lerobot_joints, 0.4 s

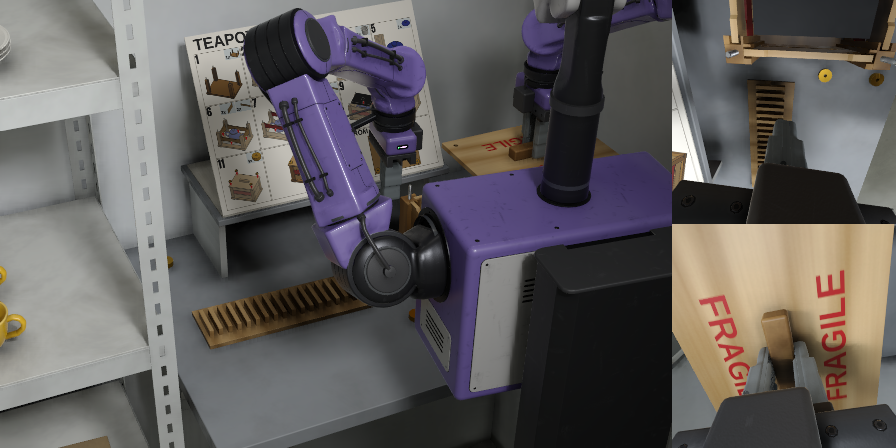R joints 163 12 20 110 -1 -68 -53, 455 -171 233, 1 0 -100, 99 14 1, 22. L joints 155 19 37 115 -16 -70 -21, 416 104 211, 0 0 -100, -100 0 0, 0. Torso joints 730. Base. Camera -1024 628 1133, 80 -24 -54, -28 -96 1
{"right_j1.pos": 163.3, "right_j2.pos": 11.5, "right_j3.pos": 19.7, "right_j4.pos": 110.2, "right_j5.pos": -0.6, "right_j6.pos": -68.4, "right_j7.pos": -52.6, "right_grip.pos": 23, "left_j1.pos": 154.9, "left_j2.pos": 18.8, "left_j3.pos": 37.4, "left_j4.pos": 115.4, "left_j5.pos": -15.5, "left_j6.pos": -69.8, "left_j7.pos": -21.1, "left_grip.pos": 0, "t1.pos": 729.9, "forward.pos": 0.0, "left.pos": 0.0, "turn_left.pos": 0.0}

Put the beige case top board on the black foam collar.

{"right_j1.pos": 162.8, "right_j2.pos": 2.7, "right_j3.pos": 29.8, "right_j4.pos": 113.0, "right_j5.pos": 3.8, "right_j6.pos": -63.0, "right_j7.pos": -44.8, "right_grip.pos": 0, "left_j1.pos": 154.9, "left_j2.pos": 18.8, "left_j3.pos": 37.4, "left_j4.pos": 115.3, "left_j5.pos": -15.6, "left_j6.pos": -69.7, "left_j7.pos": -21.1, "left_grip.pos": 0, "t1.pos": 730.0, "forward.pos": -0.1, "left.pos": 0.0, "turn_left.pos": 0.0}
